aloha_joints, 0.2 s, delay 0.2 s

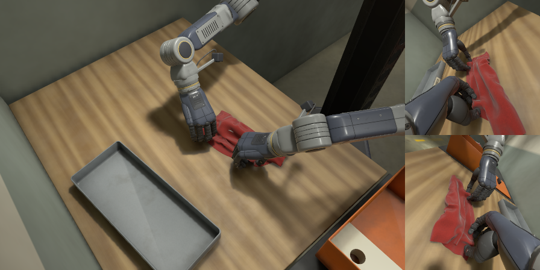R joints 7 60 -38 40 66 -77 -66, 621 -47 835, 0 0 -100, 18 98 0, 24, tips 15 25 125, 21 64 125, 4 63 125, -13 60 122, -28 66 110. L joints 34 61 -74 66 82 -62 -43, 581 107 836, 0 -1 -100, -44 90 -1, 19, tips 16 -29 125, 21 -65 125, 4 -62 125, -12 -62 122, -28 -65 110. Torso joints 554. Base. Camera 927 405 1574, -32 -49 -81, -80 60 -5
[0.593, 1.070, -1.294, 1.151, 1.435, -1.082, -0.742, 0.20, 0.016, -0.029, 0.125, 0.021, -0.065, 0.125, 0.004, -0.062, 0.125, -0.012, -0.062, 0.122, -0.028, -0.065, 0.110, 0.125, 1.049, -0.664, 0.694, 1.148, -1.339, -1.160, 0.25, 0.015, 0.025, 0.125, 0.021, 0.064, 0.125, 0.004, 0.063, 0.125, -0.013, 0.060, 0.122, -0.028, 0.066, 0.110, 0.554, 0.000, 0.000, 0.000]

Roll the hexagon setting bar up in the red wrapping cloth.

[0.573, 1.071, -1.294, 1.128, 1.431, -1.080, -0.744, 0.05, 0.015, -0.037, 0.125, 0.021, -0.058, 0.126, 0.004, -0.054, 0.125, -0.012, -0.054, 0.122, -0.028, -0.055, 0.109, 0.109, 1.051, -0.659, 0.669, 1.152, -1.326, -1.169, 0.09, 0.015, 0.034, 0.124, 0.021, 0.058, 0.125, 0.004, 0.055, 0.125, -0.013, 0.050, 0.121, -0.028, 0.056, 0.110, 0.553, 0.000, 0.000, 0.000]
